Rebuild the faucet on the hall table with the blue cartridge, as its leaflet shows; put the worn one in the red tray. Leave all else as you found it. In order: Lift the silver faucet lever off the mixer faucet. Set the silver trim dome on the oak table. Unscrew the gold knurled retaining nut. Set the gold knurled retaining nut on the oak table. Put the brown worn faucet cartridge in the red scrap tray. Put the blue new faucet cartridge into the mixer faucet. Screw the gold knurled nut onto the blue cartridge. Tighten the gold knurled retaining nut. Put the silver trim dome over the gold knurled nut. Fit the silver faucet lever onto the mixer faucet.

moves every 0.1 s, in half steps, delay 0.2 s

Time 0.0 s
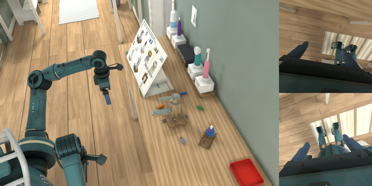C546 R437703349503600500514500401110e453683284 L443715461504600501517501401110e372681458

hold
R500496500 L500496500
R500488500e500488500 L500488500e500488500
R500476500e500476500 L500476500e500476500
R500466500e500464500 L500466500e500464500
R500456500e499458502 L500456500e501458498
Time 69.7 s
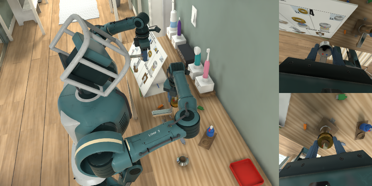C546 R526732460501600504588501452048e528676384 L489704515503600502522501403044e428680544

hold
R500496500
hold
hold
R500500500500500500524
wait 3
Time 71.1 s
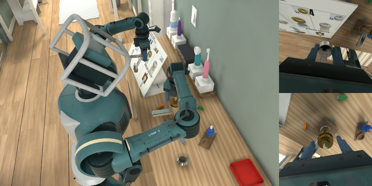C546 R526732460501600504588501453072e528676384 L489704515503600502522501403044e428680544

R500500500500610500500
R500500500500620500500
R502498501500622500500
R500498500500622500500
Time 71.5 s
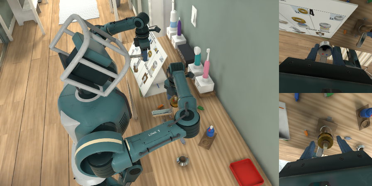C546 R526732460503600503558501418072e528675384 L489704515503600502522501403044e428680544

R500500500501622498500
R500500500501622498500
R502500501500622500500
R500500500502620501500
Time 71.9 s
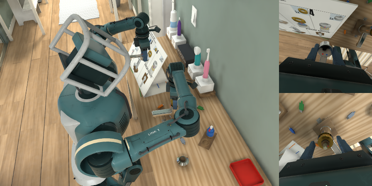C546 R527732460504600500472501404072e527674384 L489704515503600502522501403044e428680544

R501500498500622500500
R501500498500622500500
R498500499500622500500
R497500501500620500500
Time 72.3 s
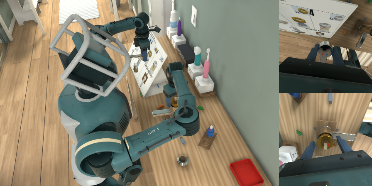C546 R527732459502600497407501462072e527673384 L489704515503600502522501403044e428680544

R500498500500594500500
R500500500501546498500
hold
R500500500500502500500
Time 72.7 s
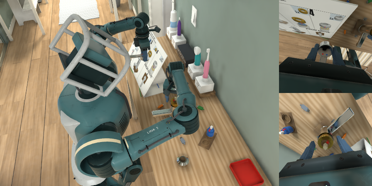C546 R527732459499600496409501542072e527672385 L489704515503600502522501403044e428680544

hold
hold
hold
R500500500500498500460
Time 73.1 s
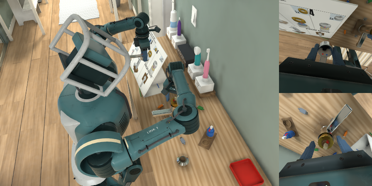C546 R527732458499600496412501548072e527672385 L489704515503600502522501403044e428680544

R500500500500498500460
R500500500500500500460
R500500500500500500460
R500500500500500500460
R502500501500500500490
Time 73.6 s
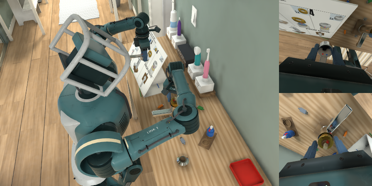C546 R527732458499600496412501547051e527672385 L489704515503600502522501403044e428680544

R502500501500500500490
R502500501500500500490
R500500500
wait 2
R500500500500476500500
R500500500500432500500
R500500500500398500500
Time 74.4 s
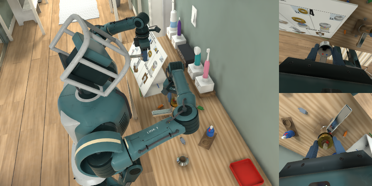C546 R526732459499600496412501547048e527672385 L489704515503600502522501403044e428680544

R500500500500386500500
R500500500500386500500
R500500500500386500500
R500500500500386500500
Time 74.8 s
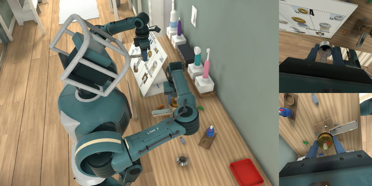C546 R527732459502600496401501486048e527673385 L489704515503600502522501403044e428680544

R500500500500386500500
R500500500500386500500
R500500500500386500500
R500500500500386500500
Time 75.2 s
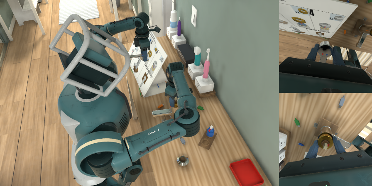C546 R527732460504600499445501417048e527674384 L489704515503600502522501403044e428680544

R500500500500386500500
R500500500500386500500
R500500500500386500500
R500500500498386499500
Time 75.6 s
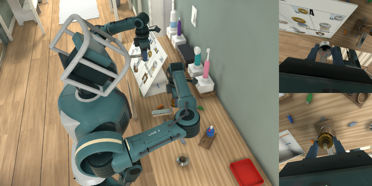C546 R526732460503600502525501403048e528675383 L489704515503600502522501403044e428680544

R500500500498412499500
R500500500500456500500
hold
hold
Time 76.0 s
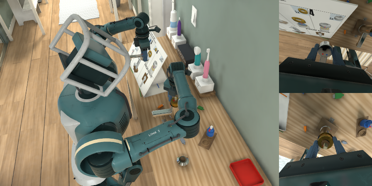C546 R526732460501600503585501448048e527676384 L489704515503600502522501403044e428680544

R500500500500500500500
hold
hold
R500498500
R500496500
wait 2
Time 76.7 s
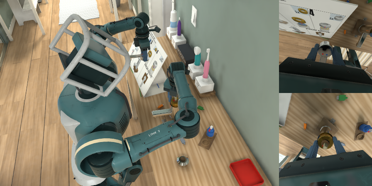C546 R526732460501600504588501453048e528676384 L489704515503600502522501403044e428680544

hold
hold
R500498500
hold
R500498500
R500498500
hold
R500498500
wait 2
R500498500
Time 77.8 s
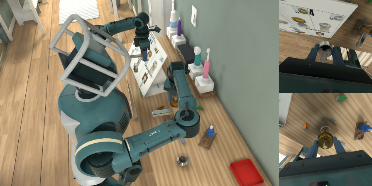C546 R526731460501600504588501453048e528676384 L489704515503600502522501403044e428680544

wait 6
R500498500
R500494500
R500488500
R500486500
R500482500
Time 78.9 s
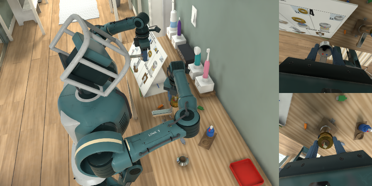C546 R526730460501600504588501453048e527675384 L489704515503600502522501403044e428680544

R501478498
R501472498
R500466500
R500460500
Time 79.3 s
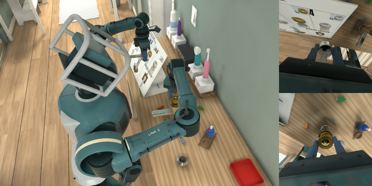C546 R526726460501600504588501453048e527673384 L489704515503600502522501403044e428680544

R500462500
R500476500
hold
hold
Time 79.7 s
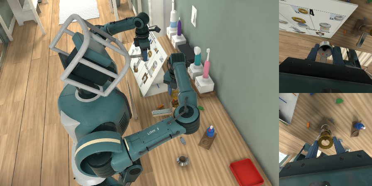C546 R526719460501600504588501453048e527669384 L489704515503600502522501403044e428680544

R500500500
R499500497
R498500490
R496498480
R495498469
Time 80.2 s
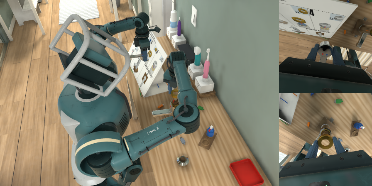C546 R526718460501600504588501453048e527669384 L489704515503600502522501403044e428680544

R493500457
R490500447
R489502439
R487510439
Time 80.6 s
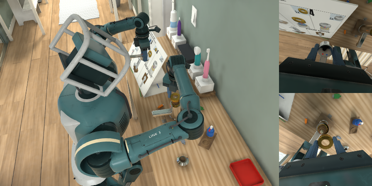C546 R524717452501600504588501453048e529669377 L489704515503600502522501403044e428680544

R485518438
R483528441
R484534444
R484540449
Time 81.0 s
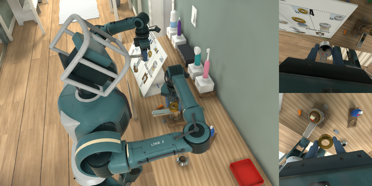C546 R521720439501600504588501453048e532670365 L489704515503600502522501403044e428680544

R483544452
R481546456
R484548459
R486554465
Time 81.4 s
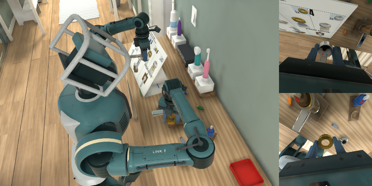C546 R518729428501600504588501453048e534674354 L489704515503600502522501403044e428680544

R486558469
R489560477
R494564484
R496566494
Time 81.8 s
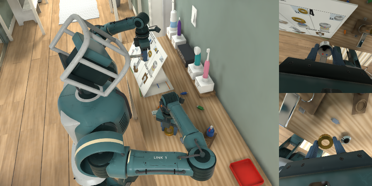C546 R514741421501600504588501453048e533680348 L489704515503600502522501403044e428680544

R498566499
R498558499
R500548500
R500536500
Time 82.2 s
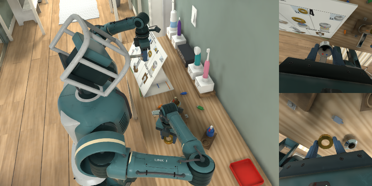C546 R514755420501600503588501453048e533688346 L489704515503600502522501403044e428680544

R500526500
R501512498
hold
hold
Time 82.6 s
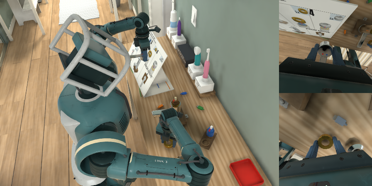C546 R514762420501600504588501453048e532693347 L489704515503600502522501403044e428680544

hold
R500502500
R500504500
R500506500
R500506500
R500506500
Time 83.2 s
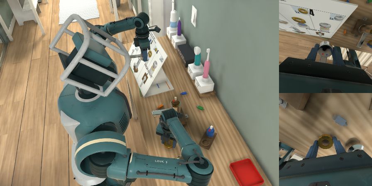C546 R514763419501600504588501453048e532693347 L489704515503600502522501403044e428680544

R502504501
R502504501
R500504500
R500504500
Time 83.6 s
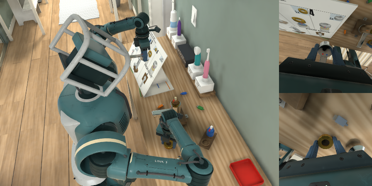C546 R514764419501600504588501453048e532694347 L489704515503600502522501403044e428680544

hold
R500502500
R500504500
R500504500
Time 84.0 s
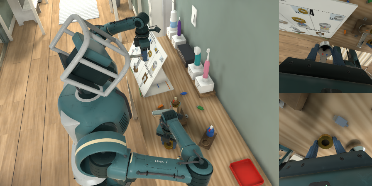C546 R514765420501600504588501453048e532694347 L489704515503600502522501403044e428680544

R500500500
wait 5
R500500500500500500514
hold
hold
hold
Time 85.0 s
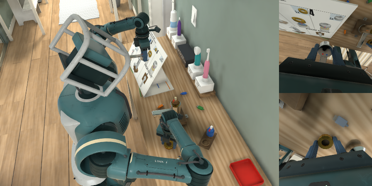C546 R514765420501600504588501453054e532694347 L489704515503600502522501403044e428680544

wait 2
R500498500
R500494500
R500486500
R500480500
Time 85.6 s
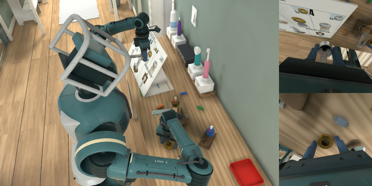C546 R514765420501600504588501453062e532694347 L489704515503600502522501403044e428680544

R500474500
R498466499
R498468499
R500480500
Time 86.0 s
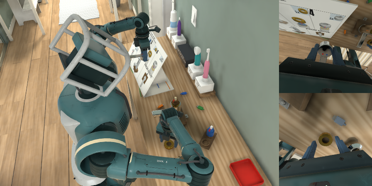C546 R514761420501600504588501453062e532692347 L489704515503600502522501403044e428680544

hold
hold
hold
R500492500500504500500
R503482504500506500497
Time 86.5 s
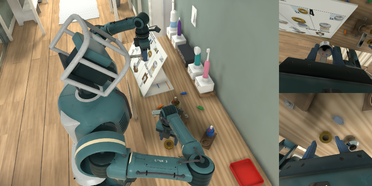C546 R514756420501600504588501453062e533689346 L489704515503600502522501403044e428680544

R504470506500510500500
R505460509500514500497
R506448511500520500500
R507440512500522500496
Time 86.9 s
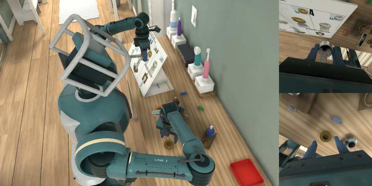C546 R515751420501600504585501447056e533688346 L489704515503600502522501403044e428680544

R507436514500524500500
R507436519498524499497
R508438526498524499500
R511444534499522502497
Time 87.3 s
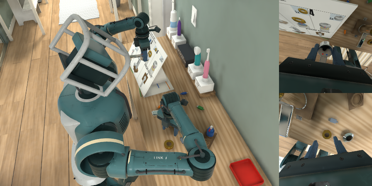C546 R516739423502600504575501434049e533682348 L489704515503600502522501403044e428680544

R513450539499524502500
R515454544500524500497
R514460551500524500500
R516464556500524500497
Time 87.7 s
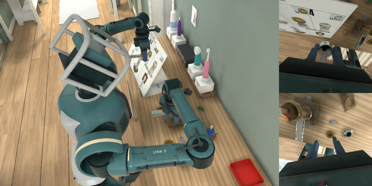C546 R519727431502600502562500422043e534675355 L489704515503600502522501403044e428680544

R516466556500522500500
R516466556501522498496
R516470556501524498500
R514474560500524500497
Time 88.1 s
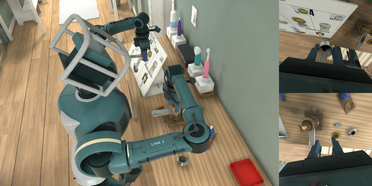C546 R522719442502600501548500412036e532671366 L489704515503600502522501403044e428680544

R512486563500524500500
R511500561501522498500
R508518544501520498500
R503530526500518500497
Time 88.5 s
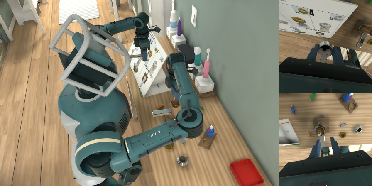C546 R525715455503600501532500405033e529668378 L489704515503600502522501403044e428680544

R501532512500512500500
R501526503501508498500
R500514500
R500504500500502500500
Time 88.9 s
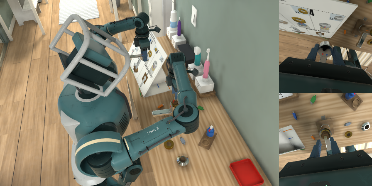C546 R526720460503600500521499402030e527670385 L489704515503600502522501403044e428680544

hold
hold
R500506500500500500492
R500512500
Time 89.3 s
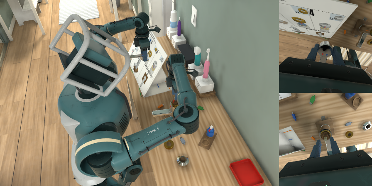C546 R526721460503600500519499402030e527671385 L489704515503600502522501403044e428680544

R500518500
R498522499
R498520499
R501516498
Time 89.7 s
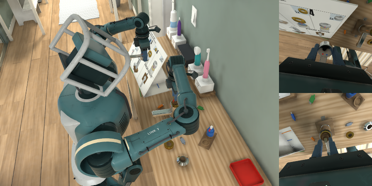C546 R526724460503600500519499402022e527672385 L489704515503600502522501403044e428680544

hold
hold
hold
R500500500500500500478
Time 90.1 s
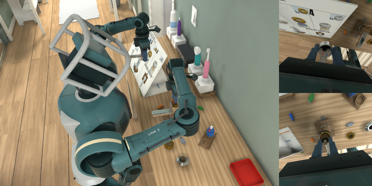C546 R526727460503600500519499402022e527674384 L489704515503600502522501403044e428680544

hold
hold
hold
hold
hold
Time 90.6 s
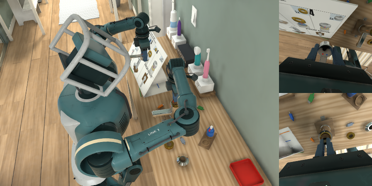C546 R526727460503600500519499402008e527674384 L489704515503600502522501403044e428680544

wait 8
R500498500
R502496501
R502494501
R500494500
R500492500
R500490500
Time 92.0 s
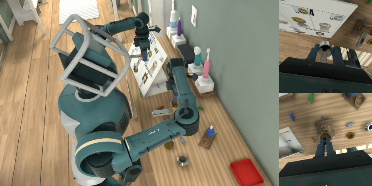C546 R526726460503600500519499402008e527673384 L489704515503600502522501403044e428680544

R500488500
R500488500
R500486500
R498484499
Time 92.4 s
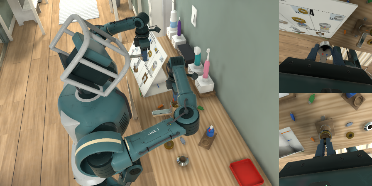C546 R526725460503600500519499402008e527672384 L489704515503600502522501403044e428680544

R498482499
R500482500
R502480501
R500478500
